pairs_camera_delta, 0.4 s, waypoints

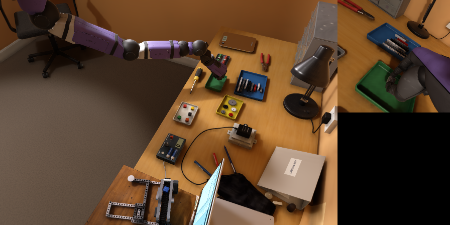R 268 -192 1383, 4 50 87, 96 23 -18, 0, tips 16 38 121, 16 64 122, 7 33 70, -8 29 64, -17 31 56. Base. Camera 1584, 1 -66 -75

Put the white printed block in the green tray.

position x=-1 y=+12 z=+16 rotation rx=+0.0 ry=+0.0 rz=+0.1 thumb thumb_x=+1 thumb_y=+12 thumb_z=-5 index index_x=+1 index_y=-9 index_z=-2 middle middle_x=+0 middle_y=+0 middle_z=+0 ring ring_x=+0 ring_y=+0 ring_z=-1 little little_x=+0 little_y=+0 little_z=+0
